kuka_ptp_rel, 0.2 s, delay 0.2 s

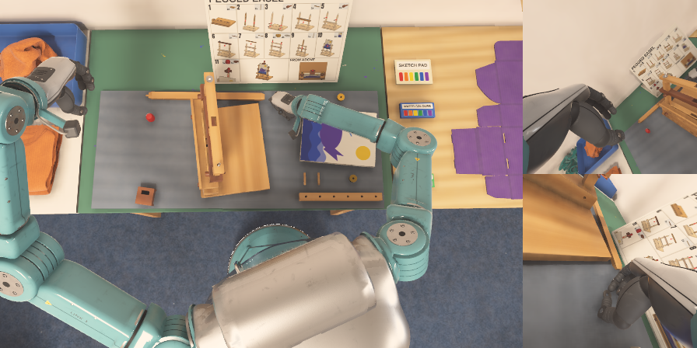R joints 54 43 -72 87 44 -43 28, 548 -212 6, 0 0 -100, 92 39 0, 5, tips 17 32 107, 18 60 108, 6 44 74. L joints 114 37 -62 74 85 -95 13, 560 224 508, 0 0 -100, -91 42 0, 33, tips 15 -23 125, 24 -70 125, 7 -71 126. Torso joints 330. Base. Camera 188 13 1154, 16 -7 -98, -38 -93 0

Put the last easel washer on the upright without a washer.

R: PTP_REL {A1 0.63, A2 0.66, A3 0.40, A4 1.48, A5 0.54, A6 -1.30, A7 0.13}
R: GRIP(0.8)
R: SET_middle({middle_x 0.0, middle_y 0.1, middle_z -1.3})
L: GRIP(33.1)
